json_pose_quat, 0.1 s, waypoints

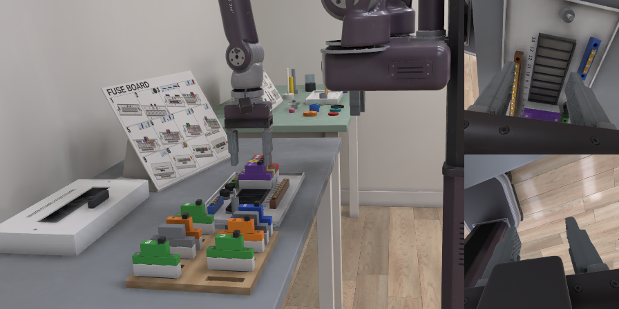R 186 -426 131, 0 1 -100, 0 -100 -1, 58. L 292 172 121, 0 -1 -100, 99 15 0, 62. Base. Camera -186 1347 427, 40 -89 -22, -92 -39 -6
{"right": {"position": [0.186, -0.426, 0.131], "rotation": [0.003, -1.000, 0.002, 0.000], "gripper": 0.058}, "left": {"position": [0.292, 0.172, 0.121], "rotation": [0.001, 0.653, 0.758, -0.003], "gripper": 0.062}, "base": [0.000, 0.000, 0.000]}

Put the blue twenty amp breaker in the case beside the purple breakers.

{"right": {"position": [0.186, -0.425, 0.132], "rotation": [0.000, -1.000, 0.006, 0.001], "gripper": 0.057}, "left": {"position": [0.284, 0.193, 0.120], "rotation": [0.002, 0.656, 0.755, 0.000]}, "base": [0.000, 0.001, -0.001]}
